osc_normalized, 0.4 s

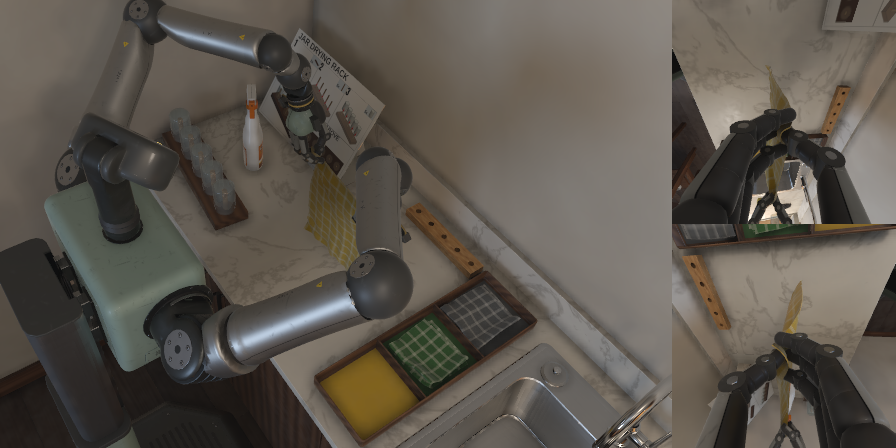R 551 -115 1221, 15 25 -96, -99 -1 -15, 0, tips 0 -8 145, 23 -1 145, 0 9 149, -23 -1 145. L 562 126 1235, 17 -20 -96, 99 0 17, 0, tips 0 3 145, 23 4 145, 0 -12 150, -23 1 145. Base. Camera -124 -770 2320, 42 49 -76, 81 -58 8

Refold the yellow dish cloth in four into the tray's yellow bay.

[0.020, -0.003, 0.031, -0.063, -0.023, -0.015, 1.00, 0.000, 0.000, 0.000, 0.000, 0.000, 0.000, 0.000, 0.000, 0.000, 0.000, 0.000, 0.000, 0.003, 0.001, -0.055, 0.000, 0.000, 0.000, 1.00, 0.000, 0.000, 0.000, 0.000, 0.000, 0.000, 0.000, 0.000, 0.000, 0.000, 0.000, 0.000, 0.000, 0.000, 0.000]
